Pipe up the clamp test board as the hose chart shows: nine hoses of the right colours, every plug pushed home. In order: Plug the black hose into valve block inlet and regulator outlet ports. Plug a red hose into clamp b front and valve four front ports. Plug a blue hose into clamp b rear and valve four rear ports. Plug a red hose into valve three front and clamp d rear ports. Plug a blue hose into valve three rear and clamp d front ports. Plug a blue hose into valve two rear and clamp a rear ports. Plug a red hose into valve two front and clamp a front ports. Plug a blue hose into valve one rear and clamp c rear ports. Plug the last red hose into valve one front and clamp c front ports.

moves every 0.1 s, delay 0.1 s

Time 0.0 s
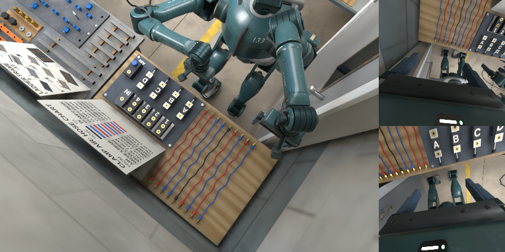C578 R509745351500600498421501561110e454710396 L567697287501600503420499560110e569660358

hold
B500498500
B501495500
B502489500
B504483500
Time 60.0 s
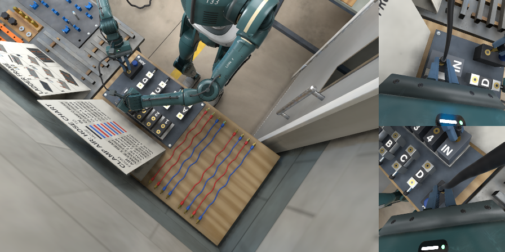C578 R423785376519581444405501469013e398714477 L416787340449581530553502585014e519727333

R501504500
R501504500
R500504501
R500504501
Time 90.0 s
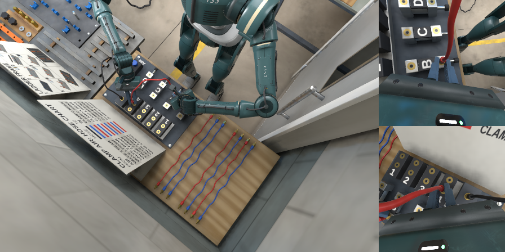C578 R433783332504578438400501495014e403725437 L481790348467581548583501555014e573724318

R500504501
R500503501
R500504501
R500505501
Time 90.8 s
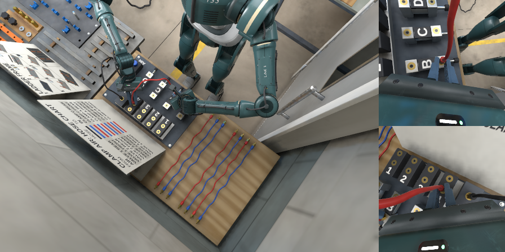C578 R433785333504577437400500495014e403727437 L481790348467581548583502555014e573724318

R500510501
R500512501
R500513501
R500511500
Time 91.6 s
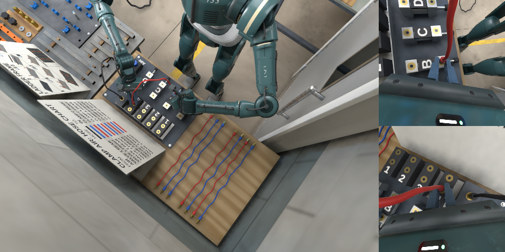C578 R433787333504577437400500495014e403728437 L481790348467581548584502555014e573724318

hold
hold
R500501500501500499500 L500502500
R500502500 L500503500
R500503500 L499505500
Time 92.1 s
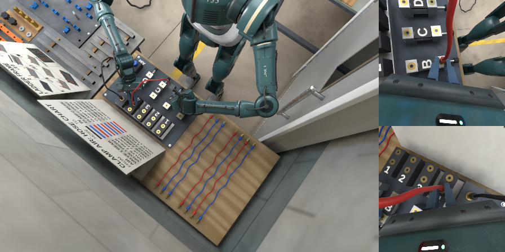C578 R433787333504578437400501495014e403727437 L481790348467581548583502555014e573724318

R500504500 L499507500
R500505500 L499508500
R501506500
R501506500501500500500
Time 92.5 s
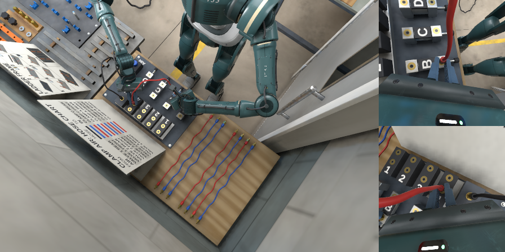C578 R433787333504577437400501495014e403728437 L481790348466581548584502555014e573725318

hold
hold
R500504500 L499505500
R500502500501500499515 L499502500499500499514
R500502500501500499508 L499502500499500499508
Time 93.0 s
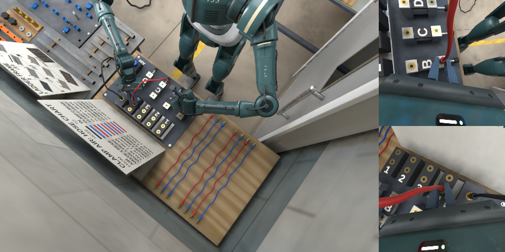C578 R433787333504577437400500495014e404728437 L481790348466581548584502555014e573725318

R500501499
hold
L501500500
hold
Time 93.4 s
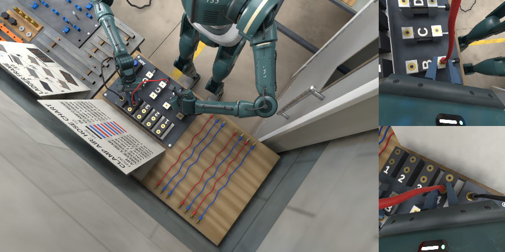C578 R433787333504578437400501495022e404728437 L481791348467582548584502555022e572725318

hold
R500499501 L503497497
R500498503 L506493492500499500500
R500496505 L510485485499498500500
R500495507 L512479479498496498500
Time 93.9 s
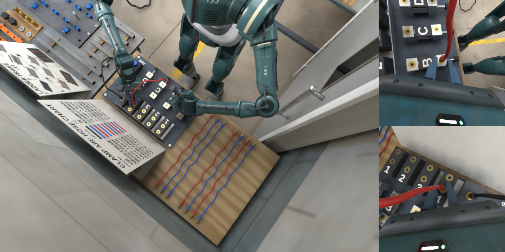C578 R433787333504578437400501495022e403728437 L482789347467582547583502555022e574724318

R500493509 L512474477496492496500
R499492510 L510471478495488494500
R499490509 L509472479494486493500
R499490509 L508475480493487493500
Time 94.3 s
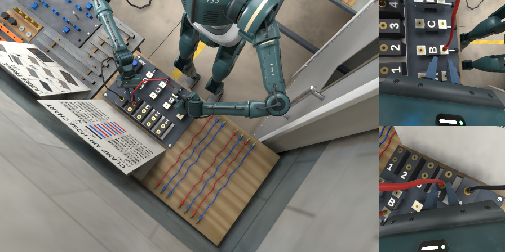C578 R432784337504578437400501495022e402726440 L488778338466586539576501564022e581717317

R500490508500499500500 L507475480493487493500e507479498
R501489507 L507473480494486493500
R501488506 L508476482494486493500
R501488506 L509481484495487492500
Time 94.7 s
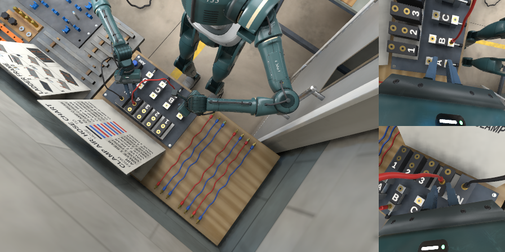C578 R432779340505578437400501494022e400724444 L492767329469592524562500579022e584708316

R500488506 L509488486496487491500
R500488505500499501500 L509495488497487490500
R501488505 L510500490498488489500
R500488505500499500500 L510501490499488488500
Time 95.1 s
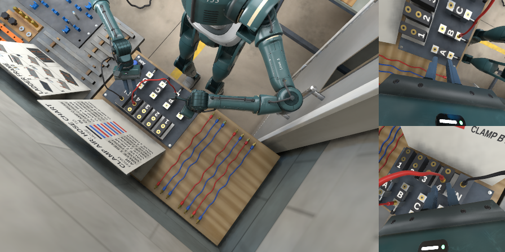C578 R432774343505578437400501493022e399721446 L496761323478597513545498589022e584704316

R500488505 L510502490499488488500
R500488504500499500500 L509502491499488489500
R501488504 L509502491499488489500
R501487504500498500500 L510501491499487489500
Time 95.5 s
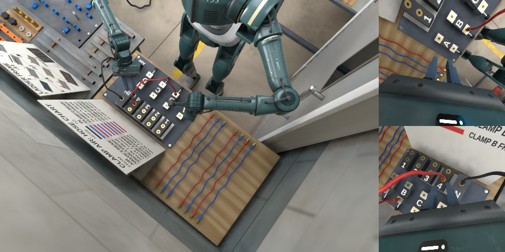C578 R433769345505578437400501492022e398719448 L501762319493599509528493596022e581702315

R502488505 L510501491498487489500e490493498
R503488505500498500503e497491503 L510501491498488489500
R503489504 L510501492499488489500
R502489502500498500500 L511501493499488488500
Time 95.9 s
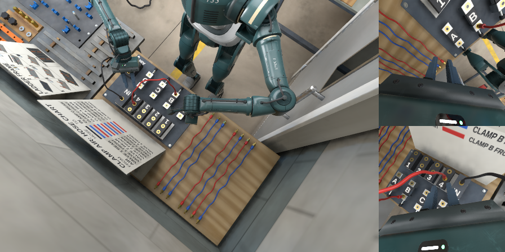C578 R433763347507578437401500490025e397716450 L506762315507599507508492599022e577700314

R503488503500498500500 L510501492499487488500
R503488503500497500504 L510501492499487489500
R504488503 L510501492499488489500
R505487502500497500500 L510501492499488489500
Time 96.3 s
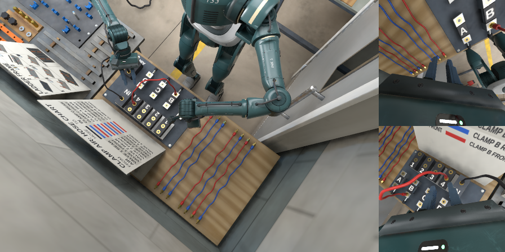C578 R434758348509578438401500487029e396713451 L511762312522597510488493599022e573700314

R506487502500497500500 L510501492499488489500
R505488503501497500503 L510501492499488489500
R505489504501498500500 L512505495500488489500
R505488503500498500500 L514509498502487489500
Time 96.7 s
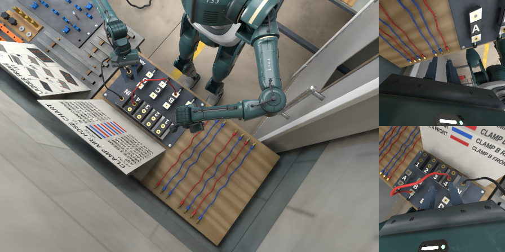C578 R437753349511578438401500483032e396711451 L515762309536592514469497595022e569700313

R506488503500497500500 L516514502504487489500
R506488502500497500504 L517517506505488490500e499507500
R506488502500497500500e499493500 L518519509506488491500
R506488503500497500500 L518518509507488491500
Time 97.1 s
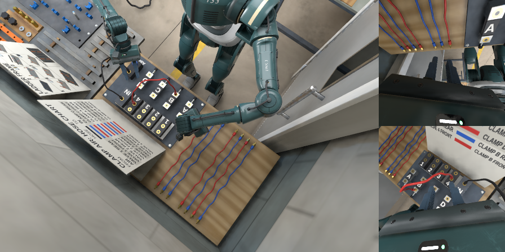C578 R439748351513578439402500479036e395709451 L522768310546585526452499588022e567703313

R506488503500498500500 L517518508507488491500
R506490503500498500504 L516520508507488491500
R505488502500497500500 L515519507507488491500
R505487503500497500500 L515520508507488491500
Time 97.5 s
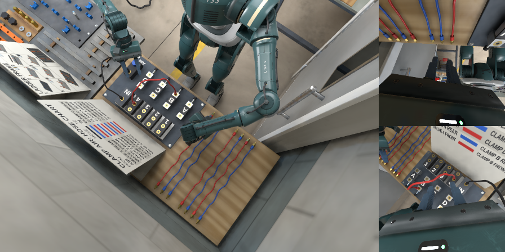C578 R442743352515578439403500476040e395707450 L529775315550575544437497577022e568708314

R505486503500497500500 L516523509506488491500
R505487503500497500503 L516527510506489492500
R504489501 L512530509504492494500
R504490501500498500500 L508530506502495496500
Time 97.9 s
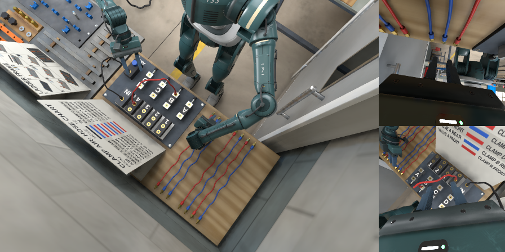C578 R444737353518578440404500471043e395704450 L536785319550563560424499565022e568715315

R503493501 L504523503
R502496501 L502515501
L501507500
hold
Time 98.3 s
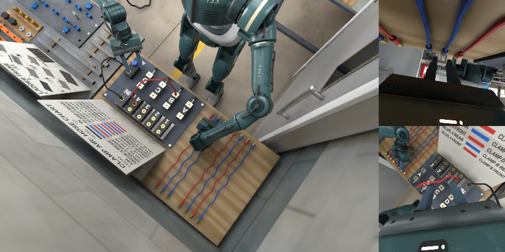C578 R445734354519578440405500470043e395703450 L538795321549560563421501561022e566721316

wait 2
L500500500
L500502500
L500504500
L500506501
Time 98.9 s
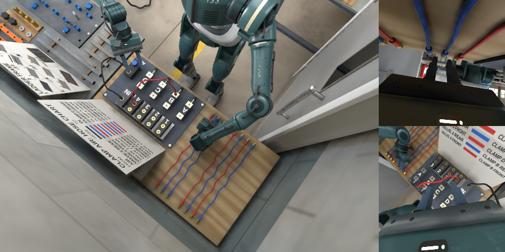C578 R445734354519578440405500470043e395703450 L538796321549560563421501561022e566721316

L500506501
L499506500501500500500
L499506500
L500505501
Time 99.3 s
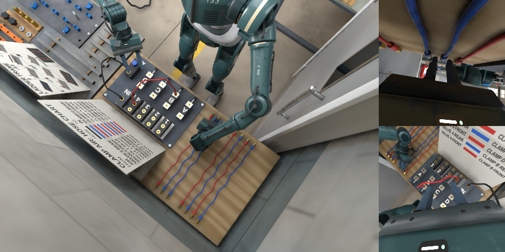C578 R445734354519578440405500470043e395703450 L538798321549560563421500561022e565723317

L500503501
L500502501
hold
hold
